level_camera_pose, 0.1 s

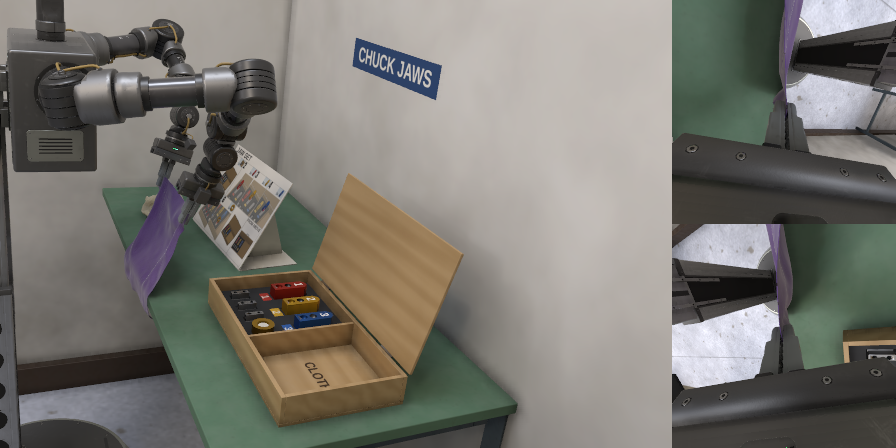R -319 665 1674, -40 91 4, 85 36 40, 2. L -440 664 1937, -22 92 -33, -85 -35 -39, 2. Base. Camera 880, 4 35 93, 99 -12 0
R420666669460591504585536540002 L390666734478592467415465461002 B500500500

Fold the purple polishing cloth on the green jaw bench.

R425672671461592505585534539000 L395671737479592468414467460000
